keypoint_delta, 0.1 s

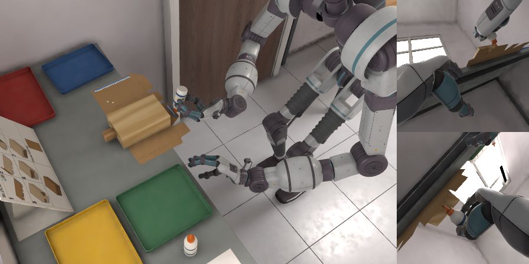R -28 1175 1010, -88 -40 27, -19 -21 -96, 36, tips 22 31 153, 30 87 154, 6 87 154. L 43 1352 796, -94 35 3, 35 94 -1, 101, tips 22 3 153, 30 -118 155, 6 -119 154. Base. Camera 2030, 3 81 59, 100 -3 0

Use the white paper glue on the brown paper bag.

R504477497496500487502505515t501515496i499488498m500495498 L500500500499495500502504500t500500500i500500500m500500500 B500500500
